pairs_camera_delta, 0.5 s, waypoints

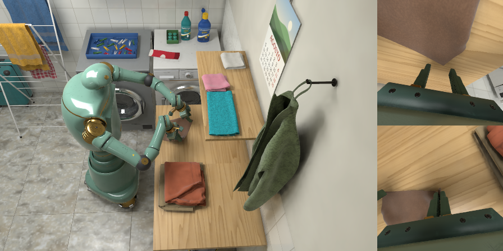R -56 91 1862, 44 55 71, -14 82 -55, 4. L 8 -55 1994, 44 50 74, -10 -79 60, 46. Base. Camera 2450, 3 -60 -80

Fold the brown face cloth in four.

R: position x=+0 y=+0 z=+0 rotation rx=+0.1 ry=+0.0 rz=-0.3 grip=-4 | L: position x=-1 y=+14 z=+19 rotation rx=+0.1 ry=-0.7 rz=-0.8 grip=+1 | base forward=+0 left=+0 turn_left=+0.0
